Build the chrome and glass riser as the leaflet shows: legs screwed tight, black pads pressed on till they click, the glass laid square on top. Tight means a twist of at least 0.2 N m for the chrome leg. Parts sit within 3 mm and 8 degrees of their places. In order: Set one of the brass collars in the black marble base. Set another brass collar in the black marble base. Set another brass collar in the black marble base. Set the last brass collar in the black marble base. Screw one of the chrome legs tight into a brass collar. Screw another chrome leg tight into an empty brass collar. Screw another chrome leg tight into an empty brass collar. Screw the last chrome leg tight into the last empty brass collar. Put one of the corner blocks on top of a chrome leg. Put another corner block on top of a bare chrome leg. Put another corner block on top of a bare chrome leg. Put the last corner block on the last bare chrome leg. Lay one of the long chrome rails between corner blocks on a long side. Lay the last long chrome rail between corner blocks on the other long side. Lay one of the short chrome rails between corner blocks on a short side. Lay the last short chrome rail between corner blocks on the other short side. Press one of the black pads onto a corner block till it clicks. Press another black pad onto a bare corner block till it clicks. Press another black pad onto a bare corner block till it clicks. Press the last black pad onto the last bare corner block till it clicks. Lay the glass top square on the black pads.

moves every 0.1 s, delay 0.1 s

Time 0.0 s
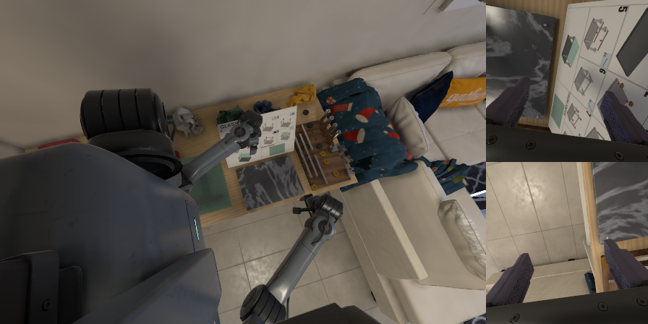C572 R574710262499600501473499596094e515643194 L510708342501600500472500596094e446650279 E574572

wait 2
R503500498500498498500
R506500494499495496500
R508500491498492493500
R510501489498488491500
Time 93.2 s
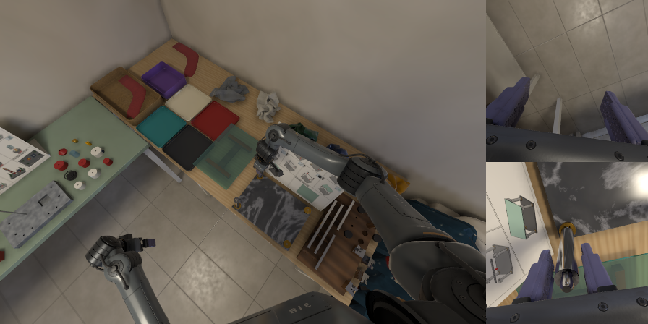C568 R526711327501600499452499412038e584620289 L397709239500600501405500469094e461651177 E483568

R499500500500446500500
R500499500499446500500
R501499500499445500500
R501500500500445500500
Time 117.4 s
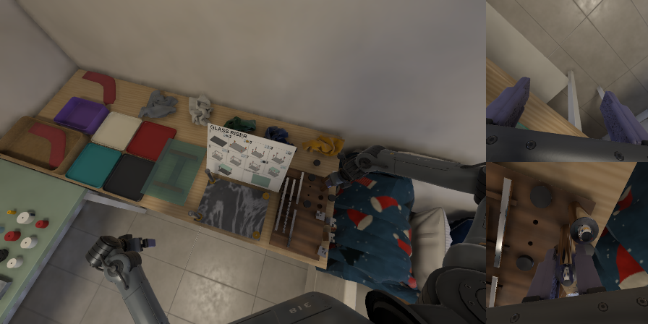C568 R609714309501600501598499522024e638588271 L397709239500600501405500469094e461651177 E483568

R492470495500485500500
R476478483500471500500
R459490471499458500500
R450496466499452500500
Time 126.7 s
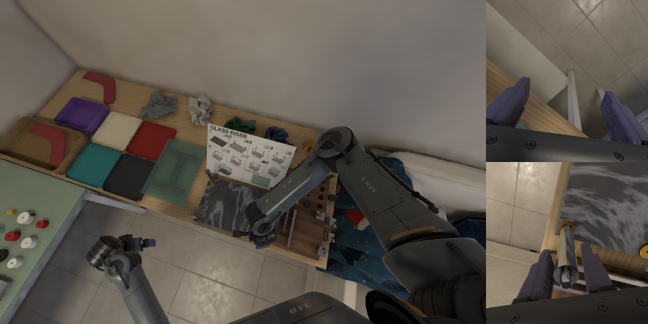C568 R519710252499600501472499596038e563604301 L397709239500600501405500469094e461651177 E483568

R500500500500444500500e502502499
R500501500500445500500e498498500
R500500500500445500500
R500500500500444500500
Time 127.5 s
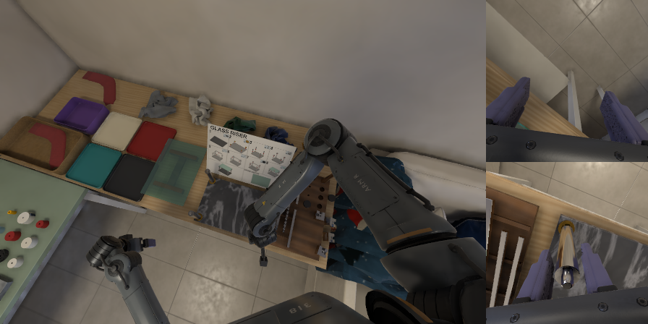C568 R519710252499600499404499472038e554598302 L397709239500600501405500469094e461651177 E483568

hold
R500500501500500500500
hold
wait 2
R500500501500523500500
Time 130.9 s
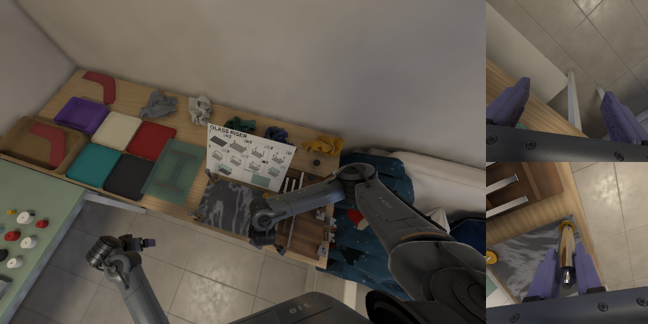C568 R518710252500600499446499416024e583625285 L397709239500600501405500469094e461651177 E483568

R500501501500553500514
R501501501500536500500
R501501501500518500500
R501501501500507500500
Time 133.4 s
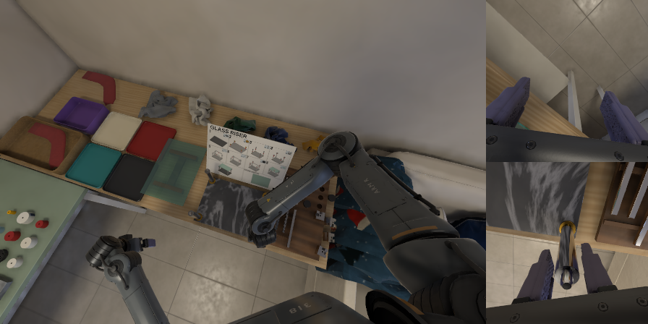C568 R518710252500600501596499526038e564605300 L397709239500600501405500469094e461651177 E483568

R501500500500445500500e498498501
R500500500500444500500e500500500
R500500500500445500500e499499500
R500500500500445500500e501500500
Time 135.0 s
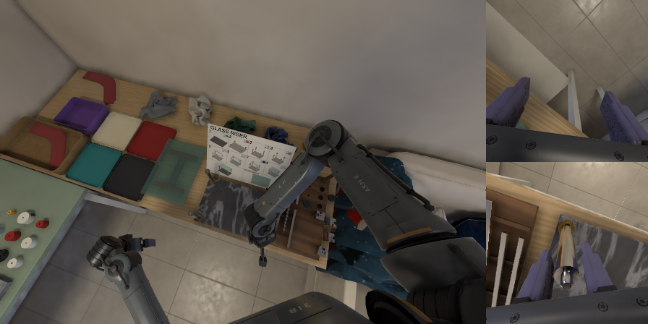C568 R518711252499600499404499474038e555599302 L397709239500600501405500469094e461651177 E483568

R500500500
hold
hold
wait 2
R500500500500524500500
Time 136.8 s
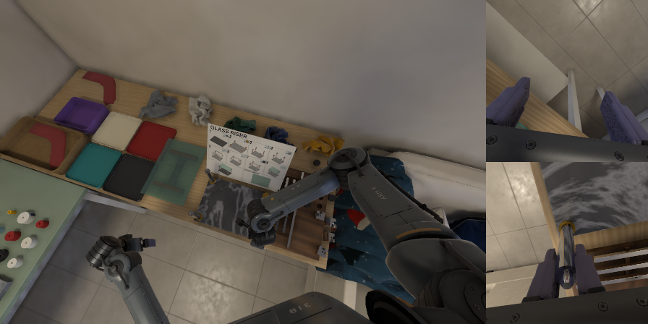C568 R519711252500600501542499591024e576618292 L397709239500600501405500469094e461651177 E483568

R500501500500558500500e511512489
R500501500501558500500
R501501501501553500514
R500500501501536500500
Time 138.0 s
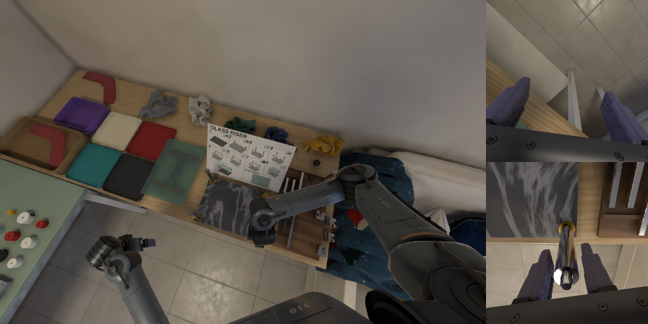C568 R519711252501600500600499490038e583626284 L397709239500600501405500469094e461651177 E483568

R500501500500451500500
R500500500500443500500
R499500500500443500500
R499500500500442500500e487485515
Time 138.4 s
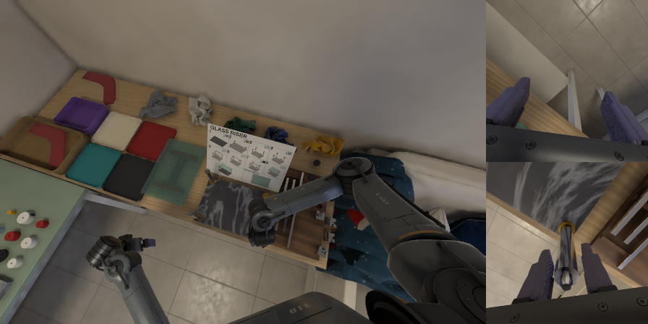C568 R519711252501600501577499564038e579621289 L397709239500600501405500469094e461651177 E483568

R500500500500442500500
R500499500500443500500
R500499500499443500500
R500500499499443500500
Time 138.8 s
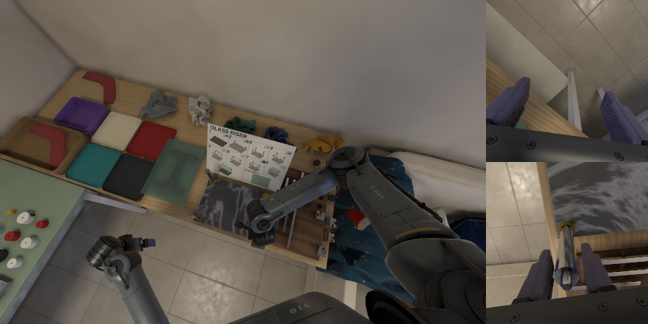C568 R519711252500600501500499600038e573614295 L397709239500600501405500469094e461651177 E483568

R500500500500442500500
R500500500500442500500
R500500500500443500500e479480510
R500499500499443500500
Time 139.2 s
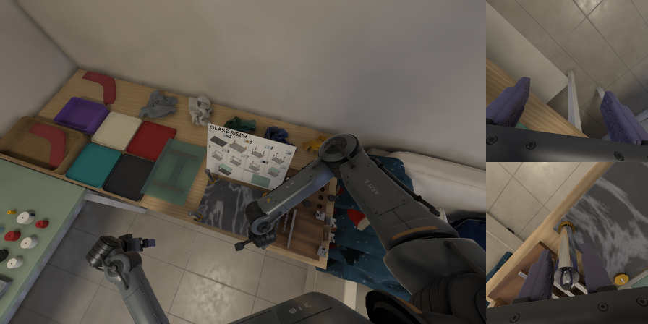C568 R519711252499600501430499572038e567609298 L397709239500600501405500469094e461651177 E483568

R500499500499442500500
R500500500500443500500
R500501500500446500475
R500500500500463500500
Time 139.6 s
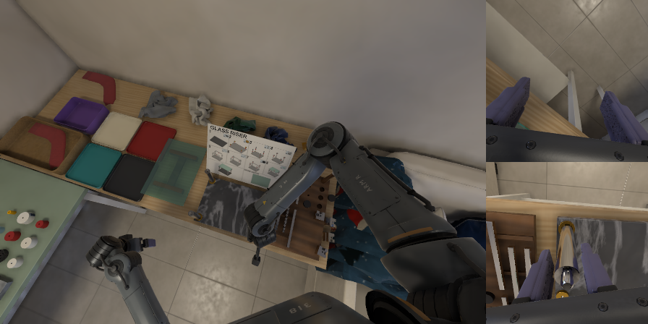C568 R518711252499600499401499483038e555599302 L397709239500600501405500469094e461651177 E483568

R500500500500482500500
hold
R500500500500499500500
hold
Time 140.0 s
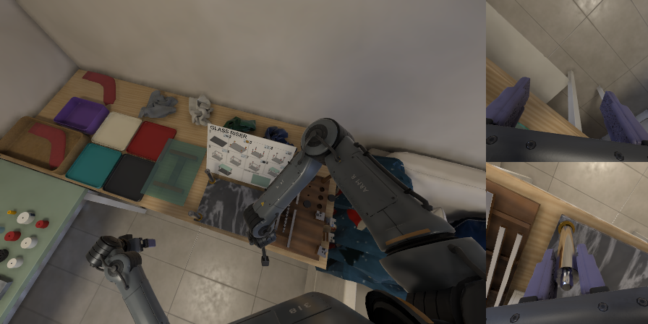C568 R519711252499600499405499468024e553597302 L397709239500600501405500469094e461651177 E483568

hold
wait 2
R500500500500522500500
R500500500500544500500
R500500500500551500500
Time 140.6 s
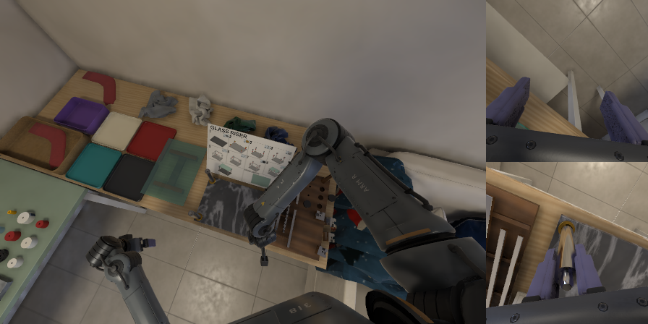C568 R519711252499600499402499481024e555599302 L397709239500600501405500469094e461651177 E483568

R500500500500551500500
R500500500500552500500
R500500500500553500500
R500500500500552500500
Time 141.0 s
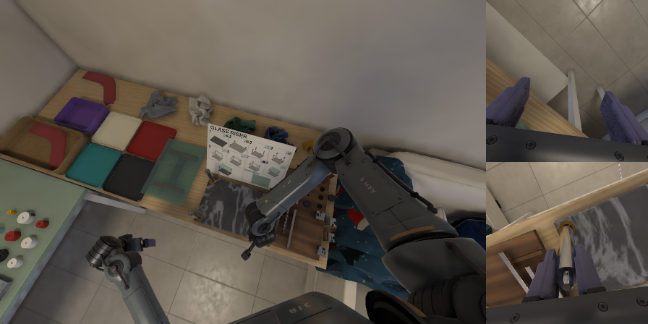C568 R519711252499600500417499555024e564606300 L397709239500600501405500469094e461651177 E483568

R500500500500552500500
R500500500500552500500
R500500500500552500500
R500500500500552500500
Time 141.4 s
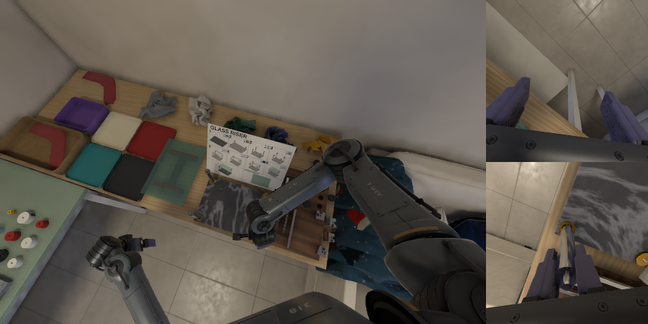C568 R519711252499600501481499598024e572613296 L397709239500600501405500469094e461651177 E483568

R500500500500552500500
R500500500500552500500e511511491
R501500500500550500500
R501500500500541500500
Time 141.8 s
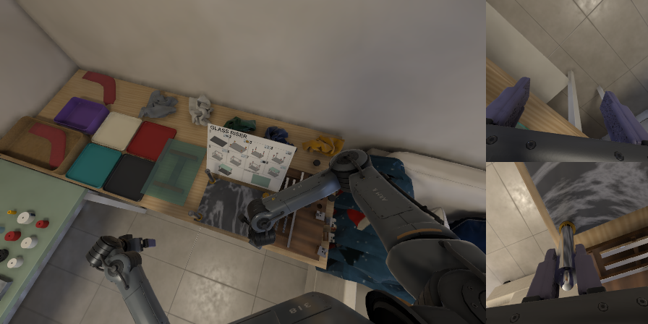C568 R519711252500600501557499582024e577619291 L397709239500600501405500469094e461651177 E483568

R500500500500533500500
R500500500500529500500
R500500501500527500500
R500500501500520500500
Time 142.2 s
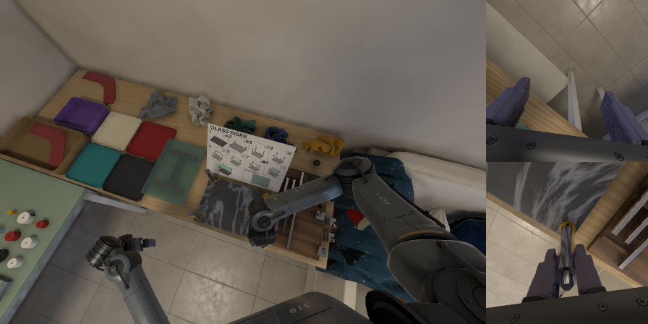C568 R519711252501600501593499537024e581623287 L397709239500600501405500469094e461651177 E483568

R500500500500497500500
hold
hold
hold
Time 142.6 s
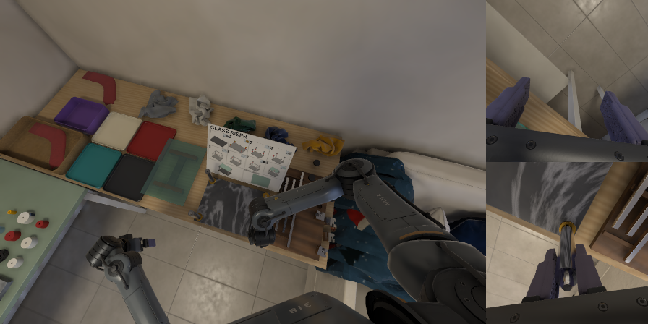C568 R519711252501600501594499534024e581623287 L397709239500600501405500469094e461651177 E483568

hold
R500500500500498500516
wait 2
R500500500500499500500
hold
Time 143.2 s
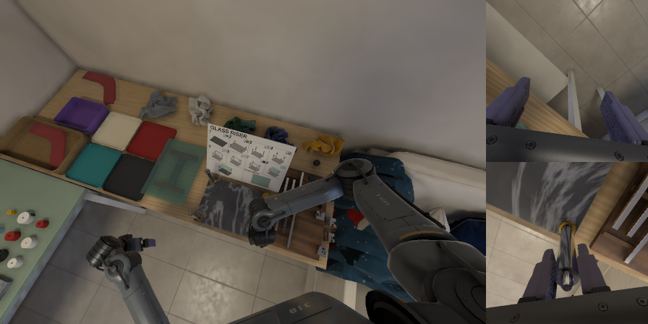C568 R519711252501600501594499535037e581623287 L397709239500600501405500469094e461651177 E483568

hold
hold
hold
R500487499e496494506
R501472499500501500500e489481517
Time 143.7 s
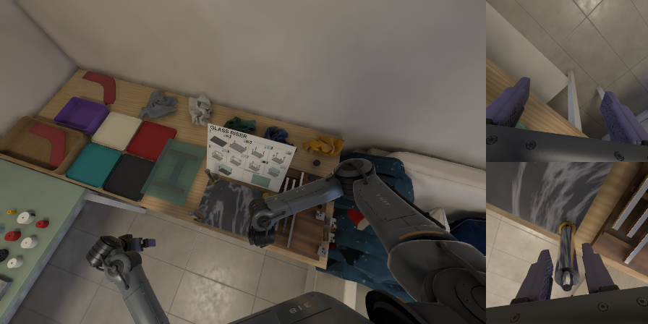C568 R519711252501600501594499535040e581623287 L397709239500600501405500469094e461651177 E483568

R505458503e484463530
R513451510500502500506e487445537
R529460522500502499500e512440532
R543475531499502499500e546451515
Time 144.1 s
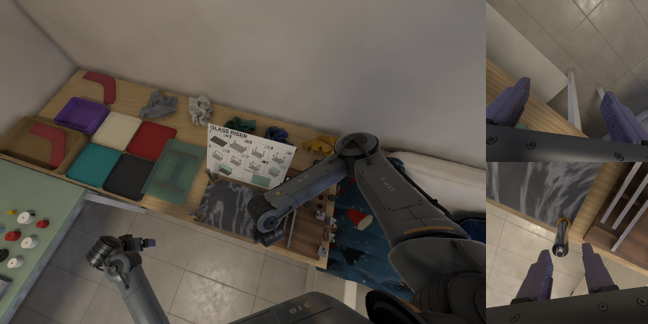C568 R522692255500600501594500533040e576608299 L396709239500600501405500469094e461651177 E483568

R552490536499502499500e571467497
R554500538500502500500e581478481
R555505538500502500500e578481471
R554505538500502500500
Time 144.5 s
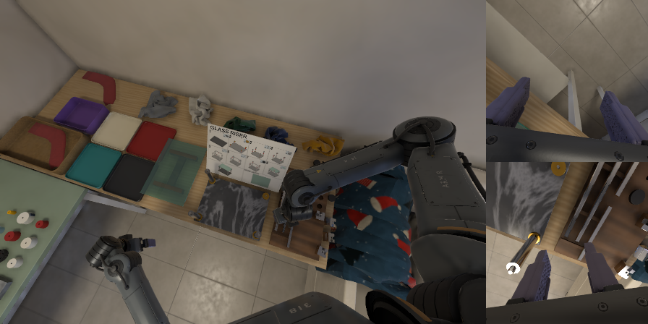C568 R548689273501600501595499530046e611589295 L397709239500600501405500469094e461651177 E483568

R552505540500502500500
R551504540500502500500
R550503539
R550503538500501500500
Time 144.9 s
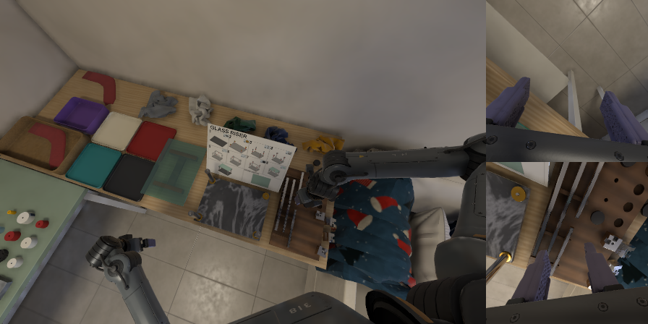C568 R568691288501600500596499527046e628583285 L397709239500600501405500469094e461651177 E483568

R550504538500502500500
R551504539
R551504540501502500500e510490489
R551504540
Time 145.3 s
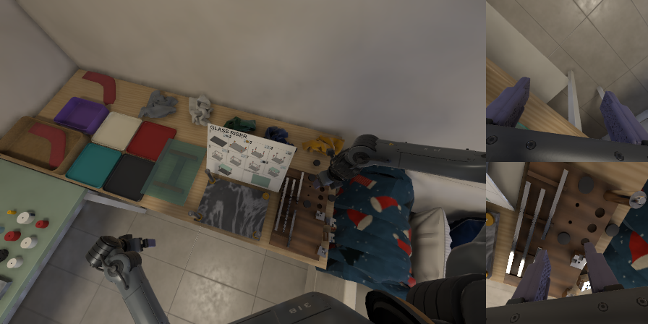C568 R590692305501600500597499525046e638578275 L397709239500600501405500469094e461651177 E483568

R549505538500502500500
R544508533
R530515521
R514519508
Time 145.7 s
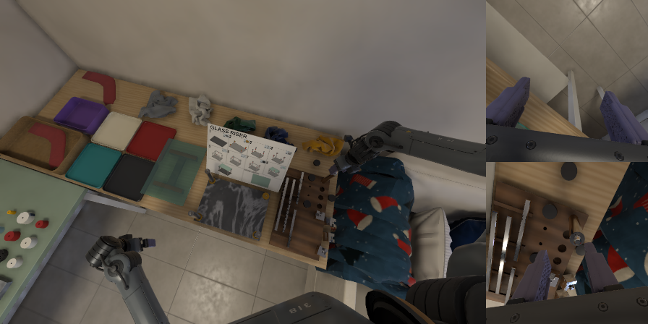C568 R610695321500600500597500523046e639577274 L397709239500600501405500469094e461651177 E483568

R504514501
hold
hold
hold
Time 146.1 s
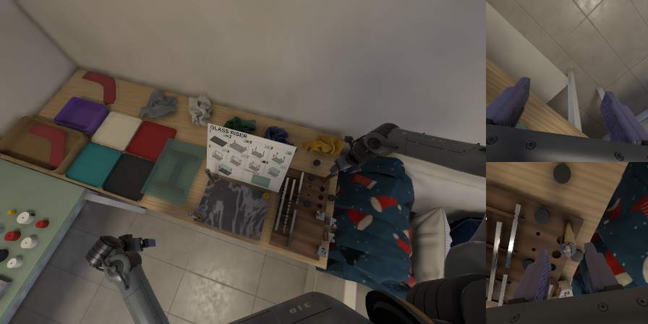C568 R613700322500600500597499523046e637579276 L397709239500600501405500469094e461651177 E483568

R500510499
R500521498500501499500
R500528498
R499528500
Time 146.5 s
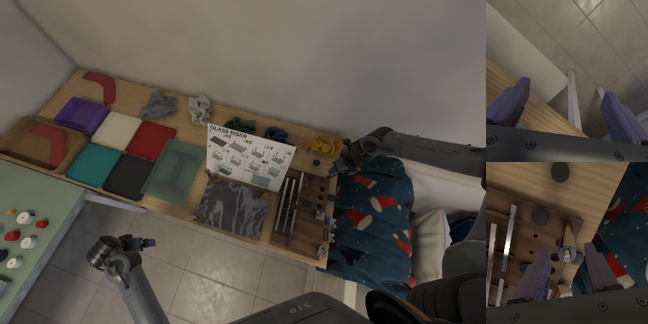C568 R613706321501600500597499522046e635581277 L397709239500600501405500469094e461651177 E483568

R499523500
R500517499
R501509499
R500503499
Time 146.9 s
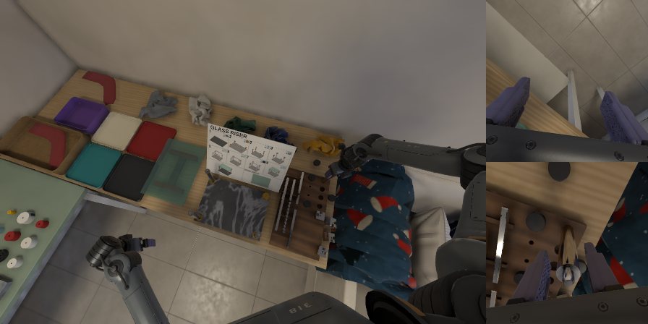C568 R613715321501600500597499522046e631587280 L397709239500600501405500469094e461651177 E483568

hold
R500500501501500500467
hold
hold
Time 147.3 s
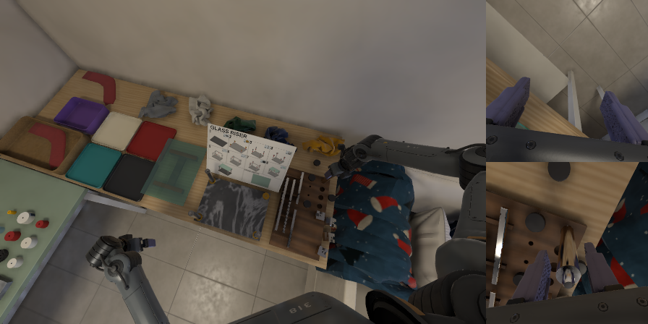C568 R613716321501600501597498522046e631587280 L397709239500600501405500469094e461651177 E483568

hold
hold
hold
hold
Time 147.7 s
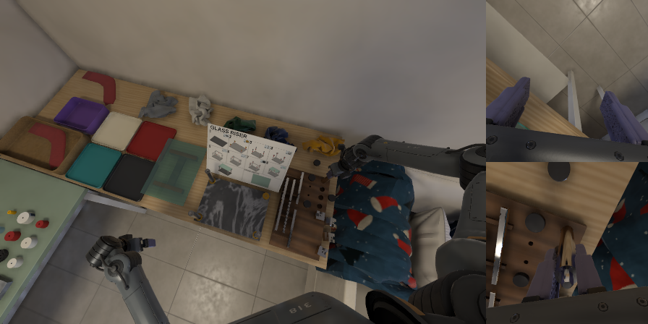C568 R613716321501600501597498522024e631587280 L397709239500600501405500469094e461651177 E483568

hold
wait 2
R500491499
R499481499
R500471500
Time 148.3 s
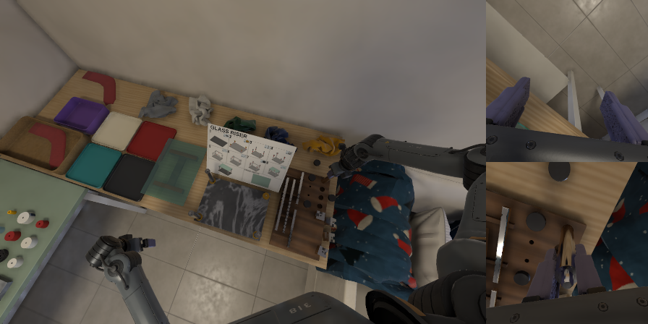C568 R612713321501600501597498522024e632587280 L397709239500600501405500469094e461651177 E483568

R499465500499497500500
R490464497499480500500e511480491
R478469494500462501500e507483495
R461483490500453500500e496492507
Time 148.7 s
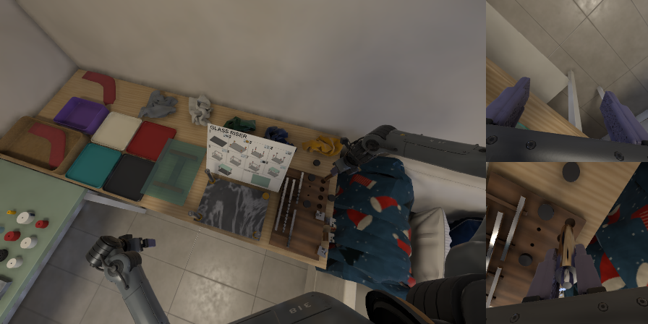C568 R609698320501600501591498542024e637579276 L397709239500600501405500469094e461651177 E483568

R447497487499450500500
R440503484499450500500
R442504482500450501500
R443504482500450501500
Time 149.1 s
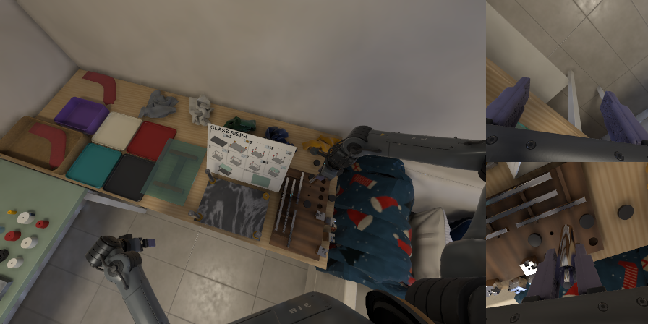C568 R587697314500600501537499593024e633578281 L396709239500600501405500469094e461651177 E483568

R442504483500450500500
R442503484500450500500e460506530
R443502484499451500500e456502530
R443501485499451501500
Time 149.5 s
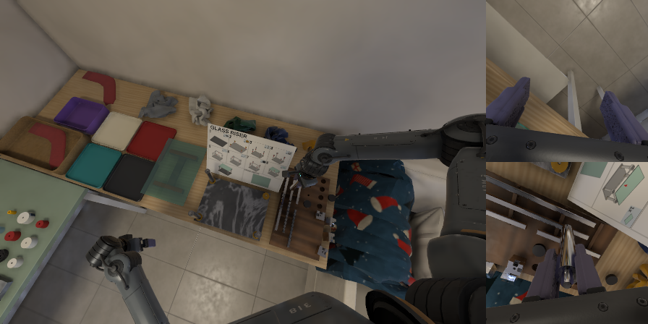C568 R562698306499600501462499593024e619581293 L397709239500600501405500469094e461651177 E483568

R444502485500451501500
R450505486500454500500
R457509489500460500500
R473515494500476500500
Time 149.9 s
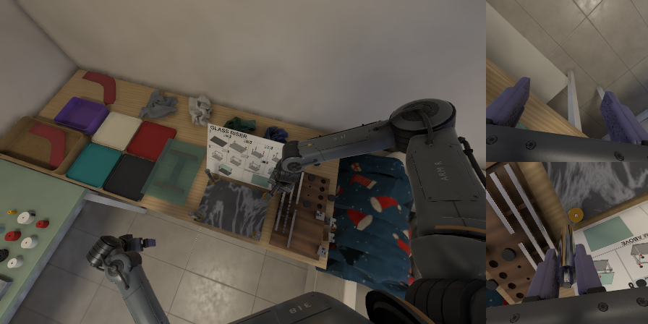C568 R536701300499600499408499539024e592584305 L397709239500600501405500469094e461651177 E483568

R488518498
R497512500
hold
R500500500
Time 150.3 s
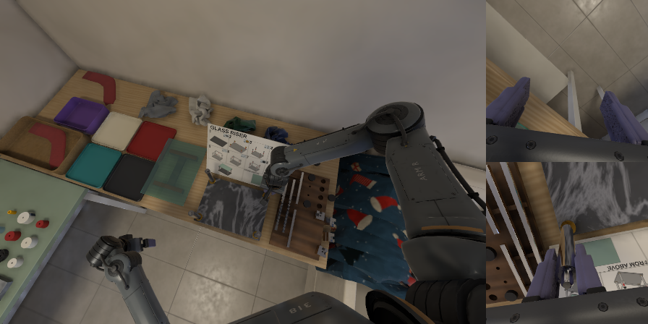C568 R533706299499600499405499532024e587588305 L397709239500600501405500469094e461651177 E483568

hold
hold
hold
R500501502
R499503503
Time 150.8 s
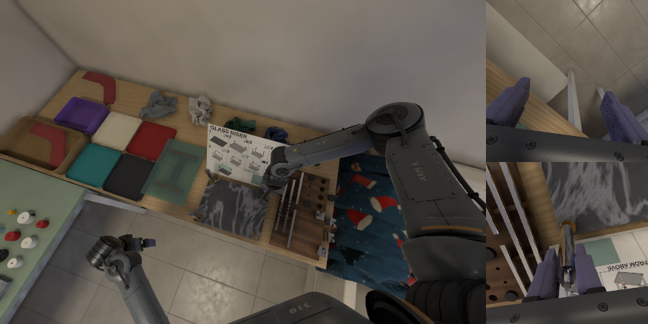C568 R533706299499600499405499533024e587588305 L397709239500600501405500469094e461651177 E483568

R499504502500499500500
R500504501
R501504501
R500504501
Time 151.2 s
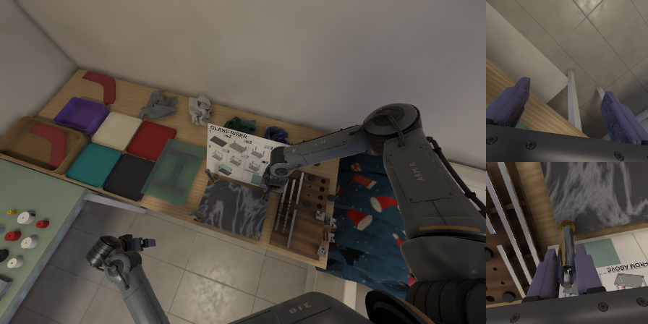C568 R533708300499600499405499532024e587589305 L397709239500600501405500469094e461651177 E483568

R500504500
R500504500
hold
hold
